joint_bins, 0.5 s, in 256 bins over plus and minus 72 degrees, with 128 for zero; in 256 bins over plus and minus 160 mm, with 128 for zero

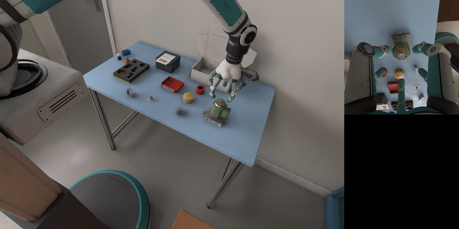R joints 40 59 71 0 50 -154, 562 -426 170, 0 0 -100, -40 91 0, 89, tips 0 -52 146, 50 -17 146, 31 43 146, -31 42 146, -50 -16 146. Torso joints 835. Base. Camera -86 -473 667, 62 27 -74, 44 -89 5

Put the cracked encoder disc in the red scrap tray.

129 130 126 128 128 127 142 128 130 128 127 128 128 127 127 128 129 127 128 129 128 128 128 128 128 128
